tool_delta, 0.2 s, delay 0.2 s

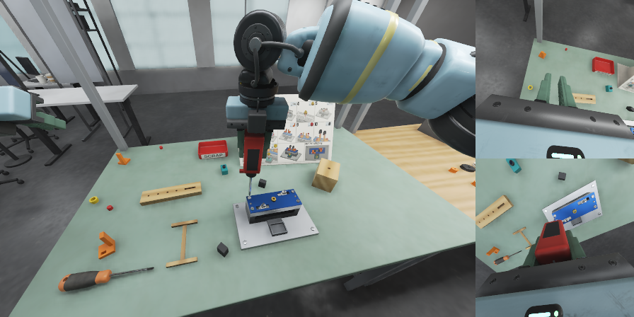R 35 228 294, 0 100 0, 100 0 -5, 42. L -422 173 326, -11 70 71, 99 0 15, 16. Base. Head 0 40. Camera 489, 0 64 76, 100 0 0

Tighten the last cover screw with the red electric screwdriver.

R500500505500500500490 L500500500 B500500500 E501500
